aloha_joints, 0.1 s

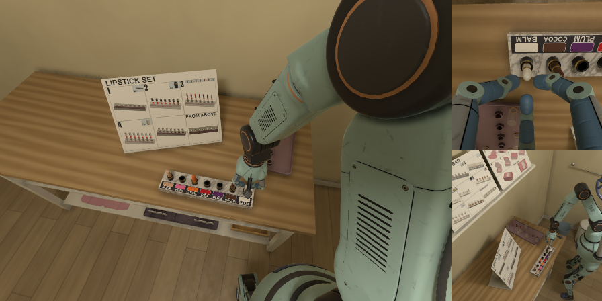R joints -18 22 131 -3 21 -25, 340 118 108, 1 2 -100, 70 71 2, 21, tips 0 -18 146, 15 9 146, -16 9 147. Torso joints 305. Base. Head -3 56. Camera 41 207 746, 56 -3 -83, -5 -100 0
[-0.312, 0.389, 2.285, -0.046, 0.358, -0.437, 0.14, 0.000, -0.018, 0.146, 0.015, 0.009, 0.146, -0.016, 0.009, 0.147, 0.305, 0.000, 0.000, 0.000, -0.049, 0.977]

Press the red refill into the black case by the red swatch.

[-0.287, 0.378, 2.242, -0.034, 0.411, -0.465, 0.14, 0.000, -0.018, 0.146, 0.015, 0.009, 0.146, -0.016, 0.009, 0.147, 0.305, 0.000, 0.000, 0.000, -0.050, 0.978]
